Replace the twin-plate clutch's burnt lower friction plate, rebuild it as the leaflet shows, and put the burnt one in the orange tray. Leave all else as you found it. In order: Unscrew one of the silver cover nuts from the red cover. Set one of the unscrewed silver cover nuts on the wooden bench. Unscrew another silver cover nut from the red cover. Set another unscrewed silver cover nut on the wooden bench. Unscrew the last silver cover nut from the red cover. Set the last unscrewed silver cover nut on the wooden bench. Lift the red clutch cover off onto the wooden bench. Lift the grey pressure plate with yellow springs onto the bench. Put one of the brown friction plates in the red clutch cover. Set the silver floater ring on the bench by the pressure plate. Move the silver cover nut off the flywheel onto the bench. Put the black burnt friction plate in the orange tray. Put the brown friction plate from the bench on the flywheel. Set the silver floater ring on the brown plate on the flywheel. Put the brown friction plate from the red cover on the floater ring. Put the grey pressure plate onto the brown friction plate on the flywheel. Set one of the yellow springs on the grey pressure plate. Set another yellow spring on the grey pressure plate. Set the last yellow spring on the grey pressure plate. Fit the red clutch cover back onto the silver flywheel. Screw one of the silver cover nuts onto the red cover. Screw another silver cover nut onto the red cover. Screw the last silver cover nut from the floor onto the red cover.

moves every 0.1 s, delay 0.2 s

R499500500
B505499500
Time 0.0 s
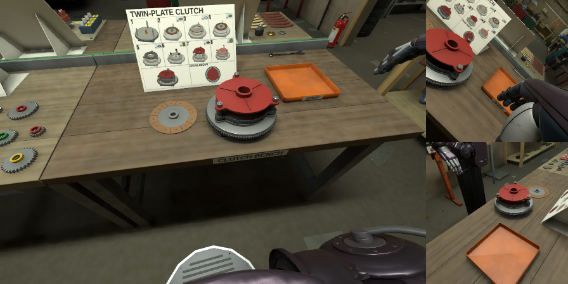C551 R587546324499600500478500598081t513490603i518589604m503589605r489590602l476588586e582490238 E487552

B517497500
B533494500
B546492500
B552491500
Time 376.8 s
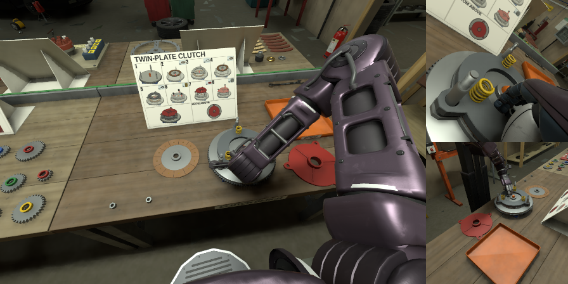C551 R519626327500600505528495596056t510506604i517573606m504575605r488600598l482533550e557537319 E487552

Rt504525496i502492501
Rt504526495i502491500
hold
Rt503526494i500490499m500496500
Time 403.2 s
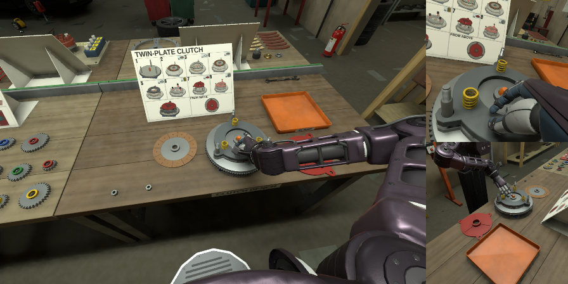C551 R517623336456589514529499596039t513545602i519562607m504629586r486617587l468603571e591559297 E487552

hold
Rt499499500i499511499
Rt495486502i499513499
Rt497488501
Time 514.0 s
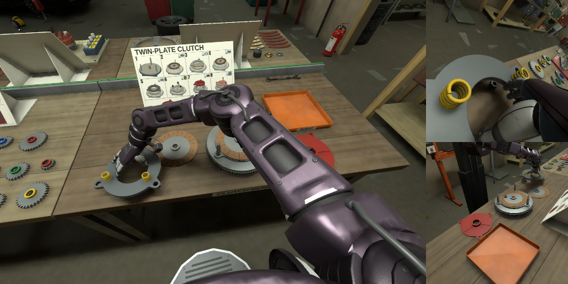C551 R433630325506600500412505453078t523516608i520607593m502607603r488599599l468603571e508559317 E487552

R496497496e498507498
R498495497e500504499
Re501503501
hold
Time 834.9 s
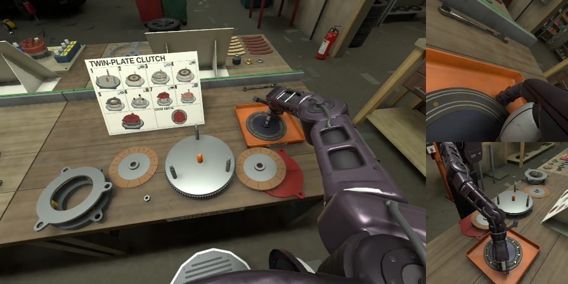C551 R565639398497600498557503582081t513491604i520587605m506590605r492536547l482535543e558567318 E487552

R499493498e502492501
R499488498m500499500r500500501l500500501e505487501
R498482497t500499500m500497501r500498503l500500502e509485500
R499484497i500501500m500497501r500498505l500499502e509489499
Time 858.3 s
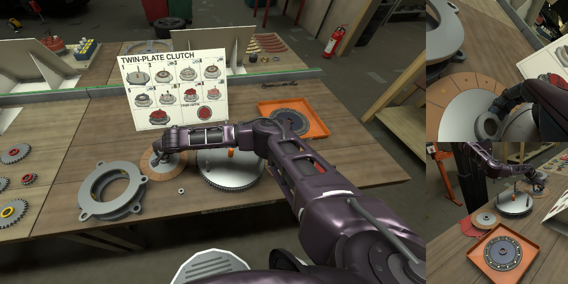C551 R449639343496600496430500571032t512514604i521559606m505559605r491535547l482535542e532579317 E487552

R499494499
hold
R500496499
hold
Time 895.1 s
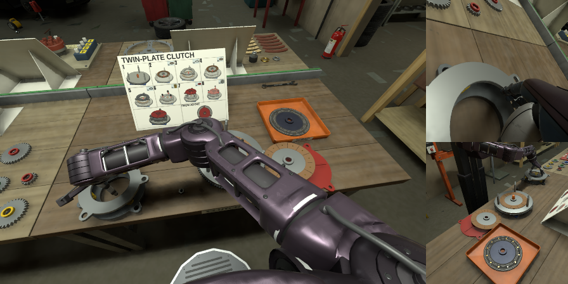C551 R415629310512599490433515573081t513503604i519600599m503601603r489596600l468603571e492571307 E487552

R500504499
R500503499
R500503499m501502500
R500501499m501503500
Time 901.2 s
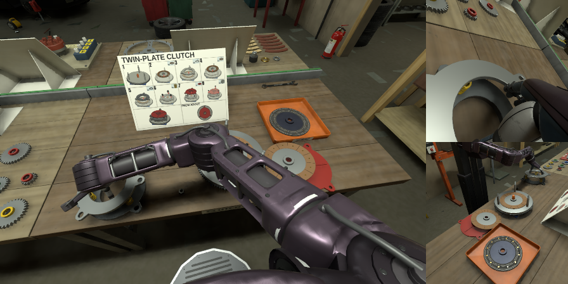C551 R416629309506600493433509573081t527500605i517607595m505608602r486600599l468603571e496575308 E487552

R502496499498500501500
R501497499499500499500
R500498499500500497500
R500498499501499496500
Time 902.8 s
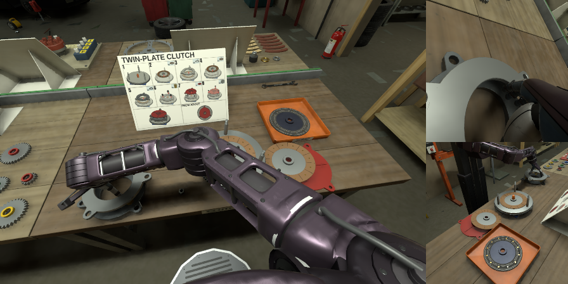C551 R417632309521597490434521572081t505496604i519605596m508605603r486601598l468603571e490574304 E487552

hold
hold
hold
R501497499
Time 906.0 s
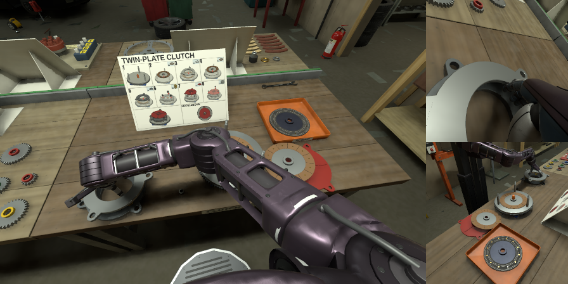C551 R417632307509598483433518572081t499497603i520605595m496605600r487601598l468603571e496577307 E487552

Rt502477489i499493505m513500503
Rt511482495m513499503
Rt511483495i499497502m513504499
Rt511483494i500503498m509510494
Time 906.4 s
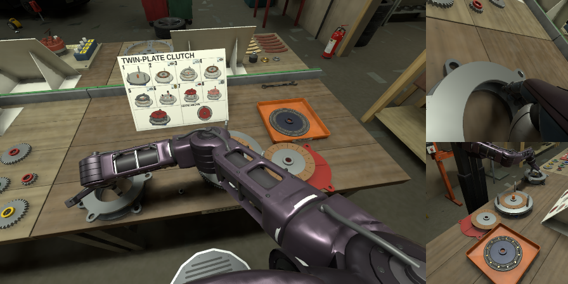C551 R417632307508598484433517572081t503493602i519600599m505602605r488600598l468603571e496577307 E487552

Rt512478491i500505497m503512492r500502499
Rt511478491m494508493r499503499
Rt512477490m487507494r498505498
Rt521475486m487508493r497507497
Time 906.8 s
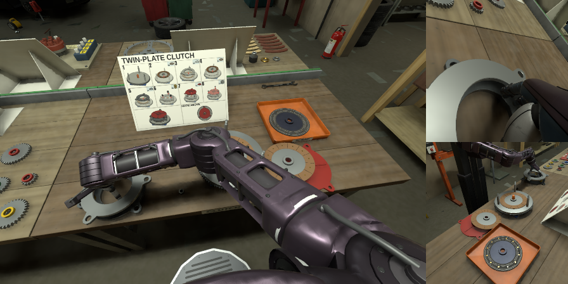C551 R417632307508598484433517572081t513494604i520602598m510602604r489599599l468603571e496577307 E487552

Rt529476481m487513491r498508495
hold
hold
Rt520478484m503508498r500504497
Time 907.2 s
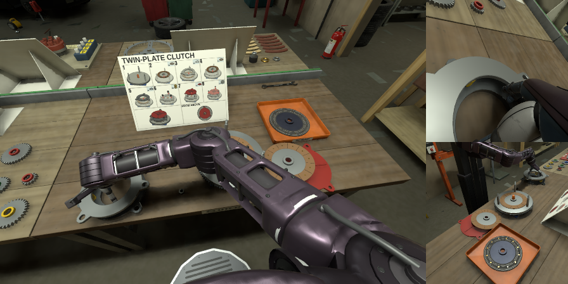C551 R417632307508598484433517572081t532497604i519604597m500599603r488597600l468603571e496577307 E487552

Rt516475484m505509498r500507496
Rt516475484m507510497r499511494
Rt521475479m506515493r495516491
Rt529476471m503518489r489517490
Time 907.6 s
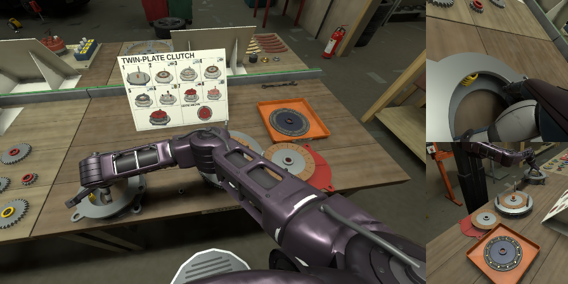C551 R417632307509598484433517572081t542500603i519604597m505601604r493596600l468603571e496577307 E487552

R500497498499500499500t529475468m497518489r486517490
R500497498500500497500
R501498498500499497500
R501498498500499497500
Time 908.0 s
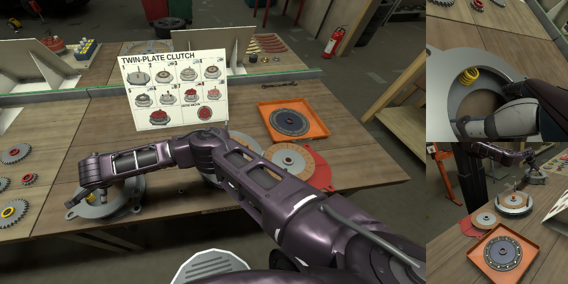C551 R417632307510598484433518572081t557509598i519604597m508608601r494600599l468603571e496577307 E487552

R502498498500499496500
R501497498501499496500
R501497497501500496500t508464480m491496500r490501498
Rt507463480m487496500r487504496
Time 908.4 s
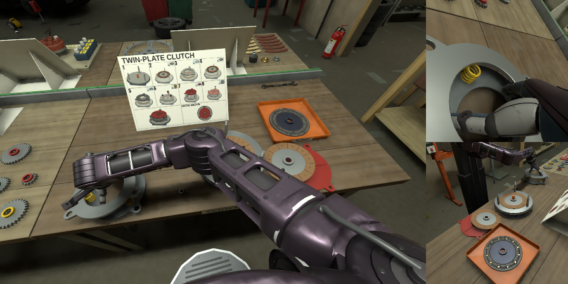C551 R417632307516598487433521571081t560511597i519604597m508610600r494601599l468603571e493575306 E487552

R502497498500500498500t506463480m487497499r487506494
Rt508464479m487502497r487509493
Rt510465476m489508494r486513492
Rt513466473m492515492r487517491
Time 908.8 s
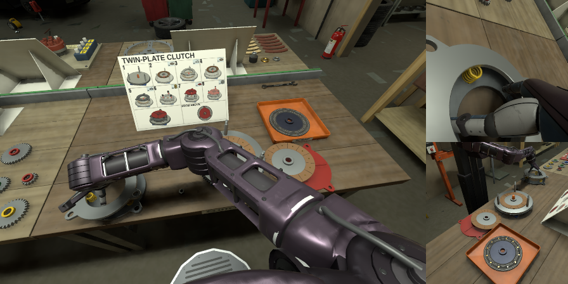C551 R418632307519597488434522572081t556507598i519604597m500600603r488591601l468603571e492574305 E487552

R501498499
hold
Rt515469477m507508497r503510496
Rt518471475m512512494r505512495
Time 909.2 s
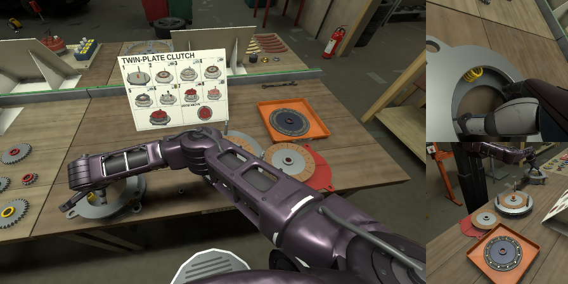C551 R418632307519597488434522572081t556508598i519604597m498602603r486593601l468603571e492574305 E487552

Rt490477498i502507495m500515492r497516492
Rt484478501m491518489r490518490
Rt485473497i502507495m486517488r486517490
Rt498470490i501506494m485516486r485515488
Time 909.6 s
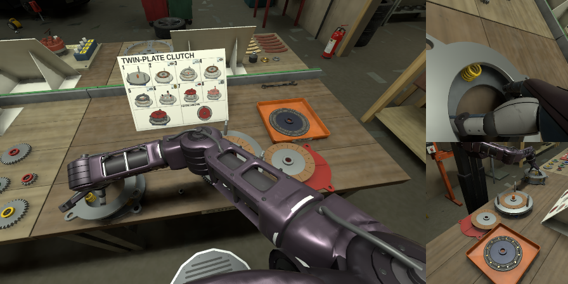C551 R418632307519597488434522572081t553507600i520608594m505607602r493599599l468603571e492574305 E487552

Rt501467489i501506494m484515485r484514487
Rt499466490i501506494m486515485r484514487
Rt499465489i501506494m489515485
Rt504464487i501506494m496516485r492515486
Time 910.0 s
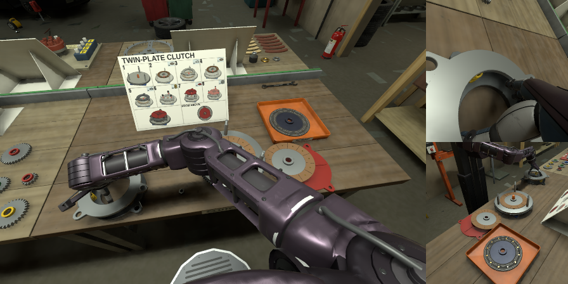C551 R418632306520597486434524571081t533508605i522614589m491613599r479605596l468603571e492575305 E487552

hold
Rt515478490i501506493m511510492r508508494
Rt520474486m515508493r513508493
Rt521470482i498506493m515508493r513507493
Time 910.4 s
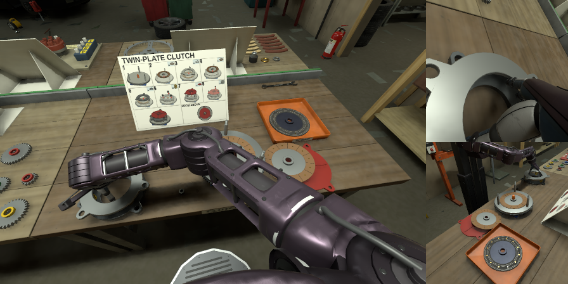C551 R418632307520597486434524571081t529508606i523615588m490618596r478609594l468603571e492575305 E487552

Rt508466484i496506493m511507493r508507493
Rt493464487i494506493m500507493r497507494
Rt480464489i494506493m488507493r486506495
hold
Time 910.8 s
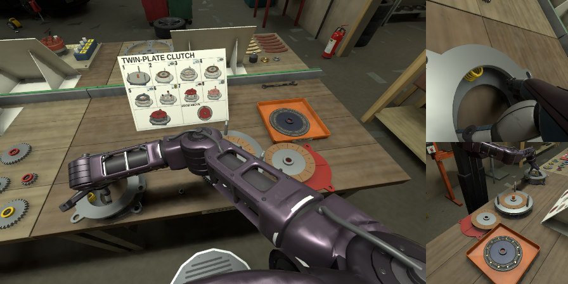C551 R418632306520597487434523571081t541503603i521615588m509618597r496609594l468603571e492575305 E487552

R500494499
R499493499
R499492499
R500492499501500500500
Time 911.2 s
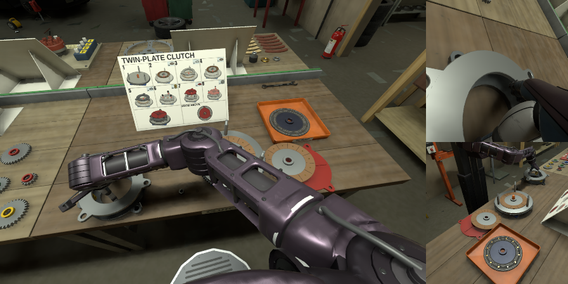C551 R418632306520597487434523571081t522499606i514614588m499617598r486609595l468603571e492575305 E487552

R500491500
R500491500502500500500
R501491499
R501491499503500500500
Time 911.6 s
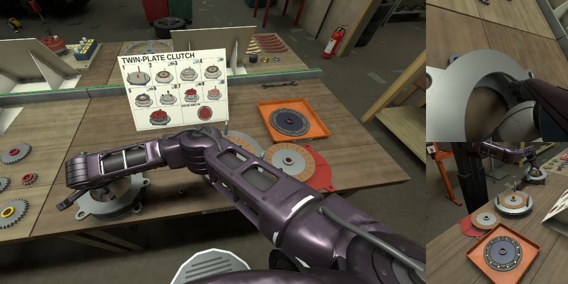C551 R417630307520597487434523572081t521498606i514614588m499617598r485609595l468603571e491573305 E487552

R500490499503500500500
R500491499504500500500
R500491498
R501492499503500500500
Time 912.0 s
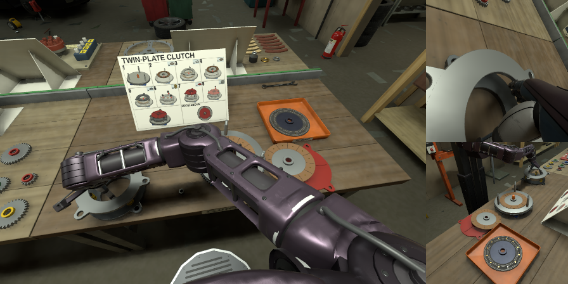C551 R417628307521597490434521572081t521498606i514614588m499617598r485609595l468603571e491573305 E487552

R500493499503500500500
R500494499
hold
R501495499501500501500
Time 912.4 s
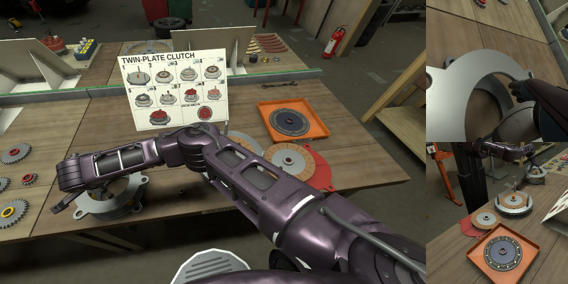C551 R417627307521598494434519573081t521498606i514614588m499617598r485609595l468603571e490571305 E487552

hold
hold
hold
hold
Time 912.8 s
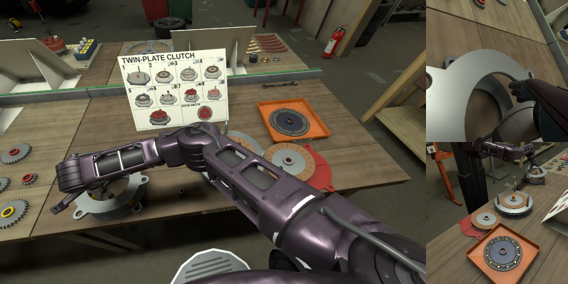C551 R418627307521598494434519573081t521498606i514614588m499617598r485609595l468603571e491571306 E487552

hold
hold
R501497499
hold
hold
R500495499
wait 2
R500493498
R500490498
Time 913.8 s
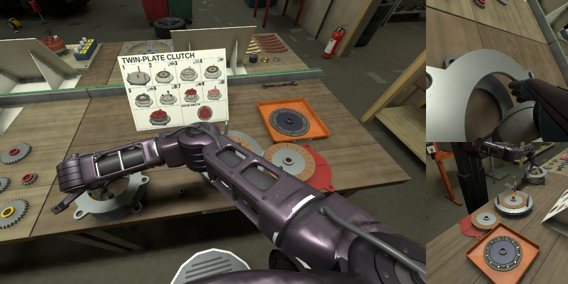C551 R418627307521598494434519573081t521498606i514614588m499617598r485609595l468603571e491572306 E487552

R501488499
R502488500501500500500e500492503
R502487500e499489503
R502486500501500499500e499487503
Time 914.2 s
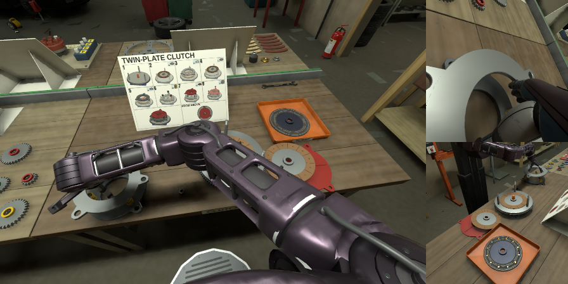C551 R418625307521598494434519573081t521498606i514614588m499617598r485609595l468603571e491570306 E487552

R503486499e499485504
R504486500502500499500e499484504
R505486500e500483505
R505485501502500499500e500482504
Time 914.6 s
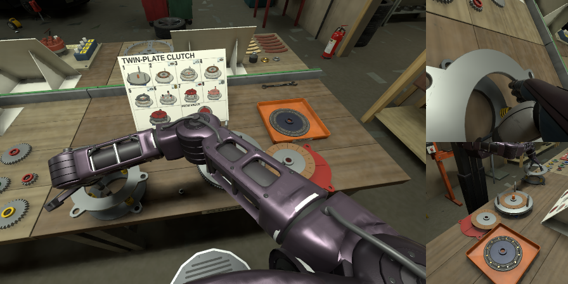C551 R419621307522597495435519573081t521498606i514614588m499617598r485609595l468603571e491565308 E487552

R507485502502500498500e501482504
R509483503502500498500e502480505
R510485503502501498500e505482506
R511486503502501499500e506482506
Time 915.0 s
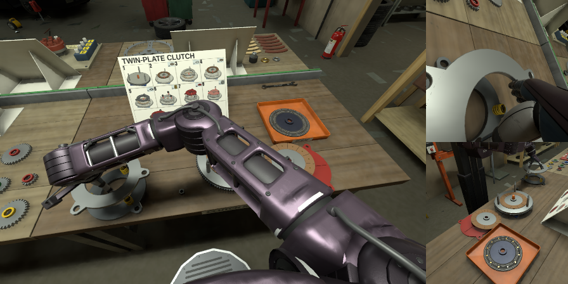C551 R421617308525597496435519574081t521498606i514614588m499617598r485609595l468603571e491560309 E487552

R513487504502501499500e507483506
R514487504502500498500e508483506
R515488504502501498500e508485506
R515489504e510486506
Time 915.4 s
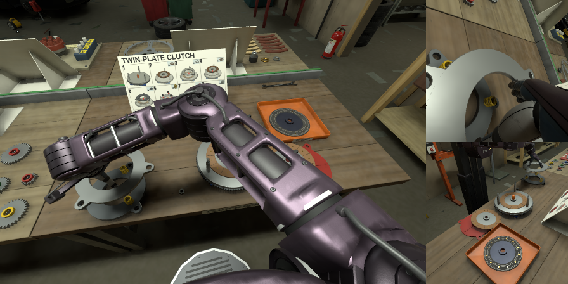C551 R427612310527596498436519575081t521498606i514614588m499617597r485609595l468603571e494552312 E487552

R515488505501502500500
R516489505e513489507
R517490504500503500500e515488507
R517490504500503500500e514488506
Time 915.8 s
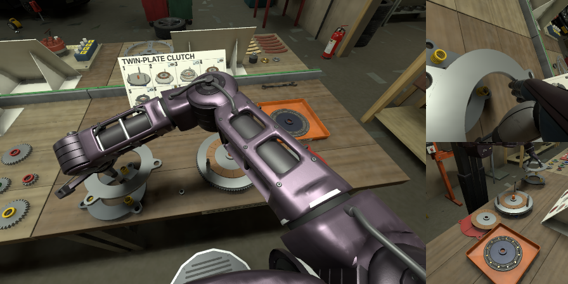C551 R432611312528596499438519576081t521498606i514614588m499617597r485609595l468603571e498549314 E487552

R517491504501503500500e515489506
R516492504501503500500e513490505
R511494502e508493503
R504495500e503497501
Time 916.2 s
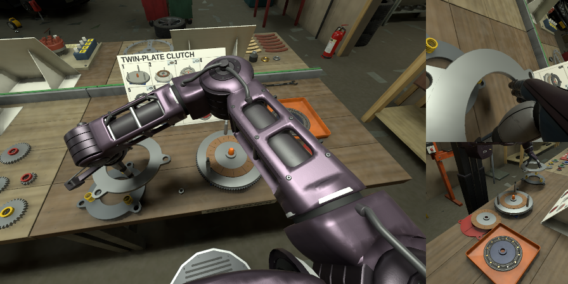C551 R439607314528596497441519578081t522498606i515614588m499617597r485609595l468603571e504544316 E487552

Re500498500
hold
hold
R503496499
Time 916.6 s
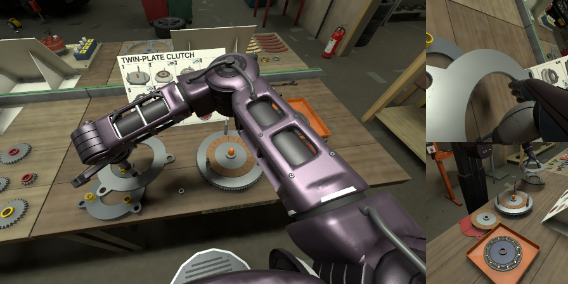C551 R441607315528596497442520579081t522498606i515615588m499617597r485609595l468603571e506543317 E487552

R505495500
R507495501
R508495501
R510495502500501501500e508493502
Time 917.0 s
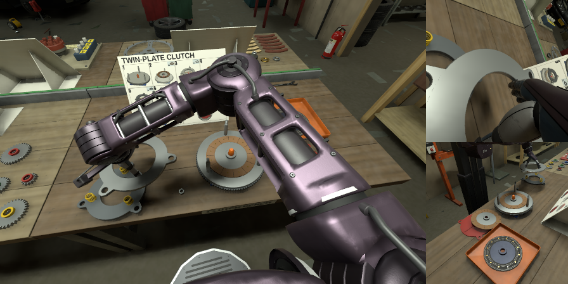C551 R443607315528596497442520579081t522498606i515615588m499617597r485609595l468603571e507543318 E487552

R511495502e509488502
R512495503501501500500e508484501
R514496503501502500500e508481500
R516496503e509480499
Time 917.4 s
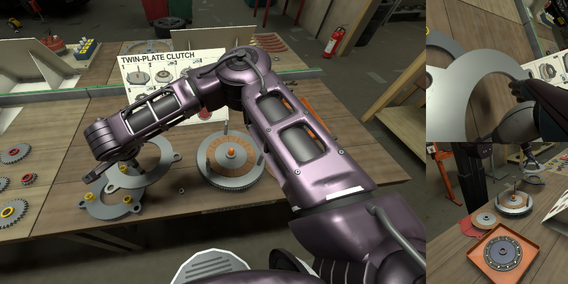C551 R447607316528596496443520579081t522498606i515615588m499617597r485609595l468603571e510541319 E487552

R517495504501502501500e510479499
R518495505501503501500e511480499
R520496504501504500500e513486500
R521496505501505500500e516492502
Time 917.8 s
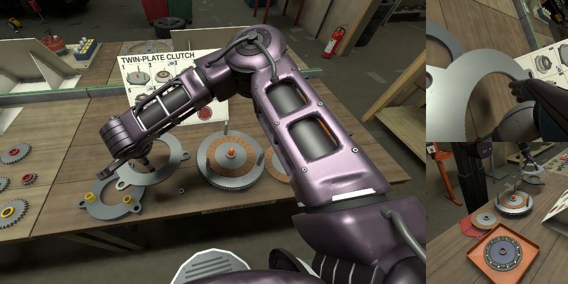C551 R454607319527596496445519581081t522498606i515615588m499617597r485609595l468603571e515532319 E487552

R521495505501505500500e517495502
R520495506500505501500e518496502
R521496505500505500500e518497502
R522496506501506500500e518496502
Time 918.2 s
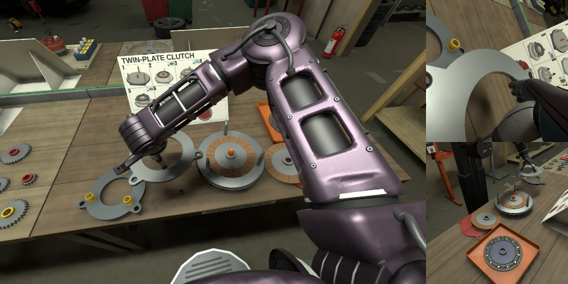C551 R462607321527596495450519585081t522498606i515615588m499617597r485609595l468603571e520530319 E487552

R522496506501506500500e515491499
R523496507501507500500e514485497
R524495507500507500500e516487497
R524495507500507500500e519492498
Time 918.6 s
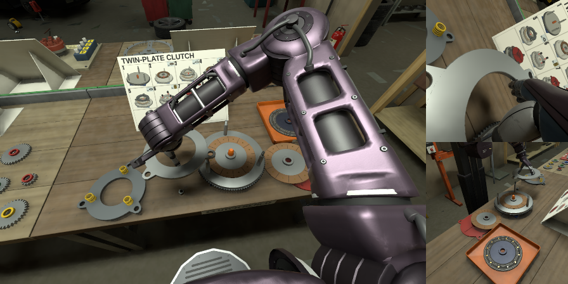C551 R471607324526596492457519588081t522498606i515615588m499617597r485609595l468603571e528529320 E487552

R524496507501507500500e520497499
R524497506501506500500e520498499
R523496506501506500500e521498498
R523496506501505500500e521498497
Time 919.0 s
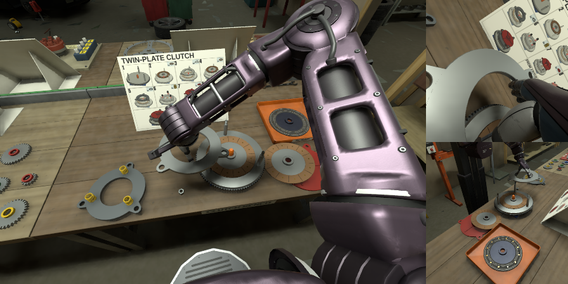C551 R483608327525596489467519593081t522498605i515615588m499617597r485609595l468603571e537526319 E487552

R522495506501505500500e521498496
R522495506501505500500e521497496
R522495505500504500500e521498496
R521495505501503500500e521498495
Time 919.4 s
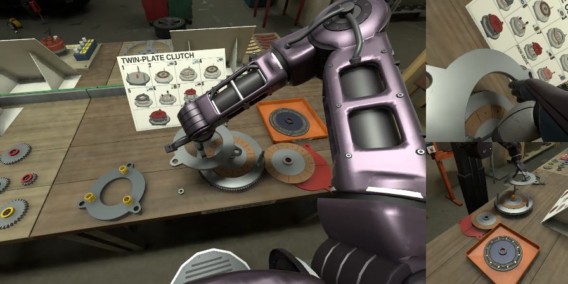C551 R491607330524596487474519595081t522498605i515615588m499617597r485609595l468603571e544525318 E487552

R520495505501502500500e519499494
R519496504e520500494
R519495504501501500500e522504494
R519496505e521505494
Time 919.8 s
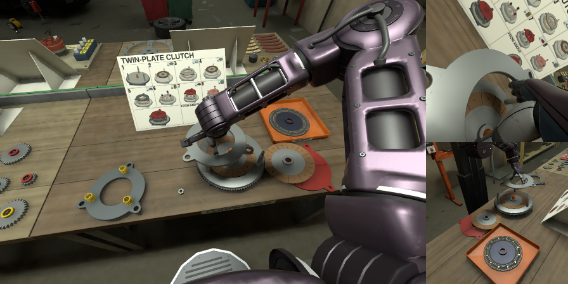C551 R501607333524596486478519596081t522498605i515615588m499617597r485609595l468603571e555525316 E487552

R518497506e519503493
R515497505e515501494
R513498503e513502494
R510500502e510503496
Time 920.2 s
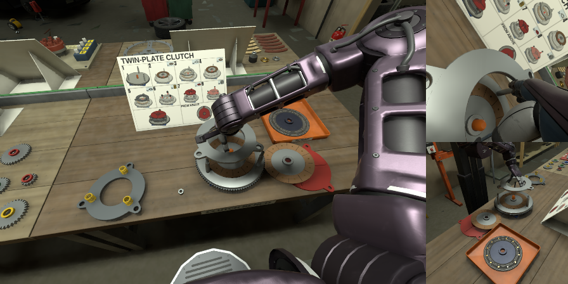C551 R509607335524596486478519596081t522498605i515615588m499617597r485609595l468603571e563527314 E487552

R508504501e506505498
R505504501e503505499
R502504500e501505500
R500502499e499504500
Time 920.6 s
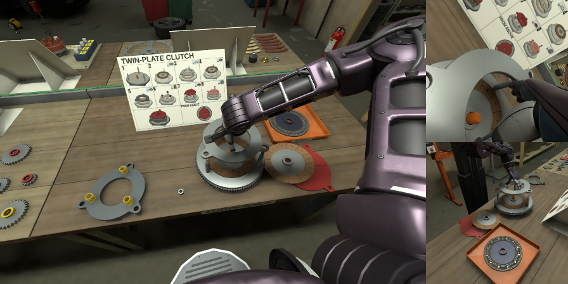C551 R513610336524596486478519596081t522498605i515615588m499617597r485609595l468603571e566529313 E487552

R499501498e499502500
Re499501501
hold
hold
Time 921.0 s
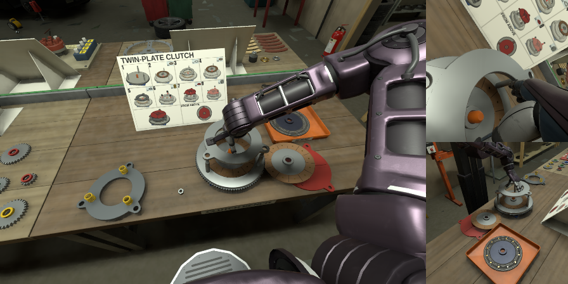C551 R514612336524596486478519596081t522498605i515615588m499617597r485609595l468603571e566530313 E487552

hold
hold
R497495498
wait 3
R500497499
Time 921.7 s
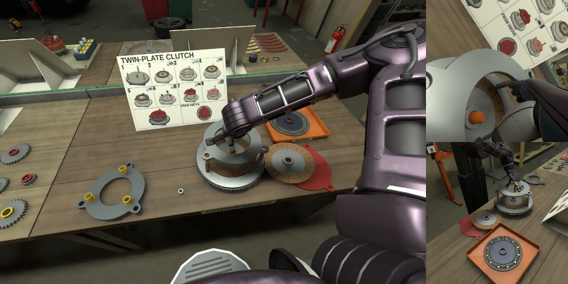C551 R513612336524596486478519596081t522498605i515615588m499617597r485609595l468603571e566530313 E487552

R500498499501500499500
R500500499
R499500499
R499500499
R499500499
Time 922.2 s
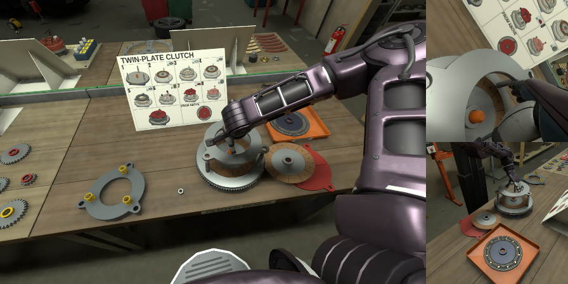C551 R513613336525596486478519596081t522498605i515615588m499617597r485609595l468603571e566531314 E487552

R499501498
R499501498
R498500498
R498500498
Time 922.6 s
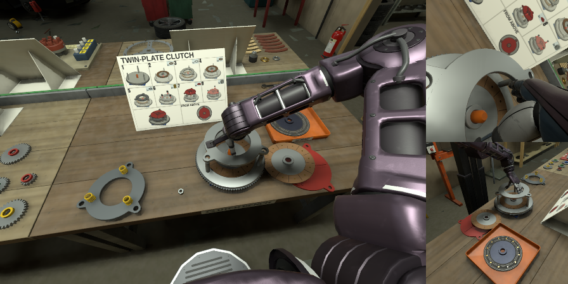C551 R514615337525596486478519596081t522498605i515615588m499617597r485609595l468603571e566532314 E487552

R499500498
R499499499
R499498499
hold
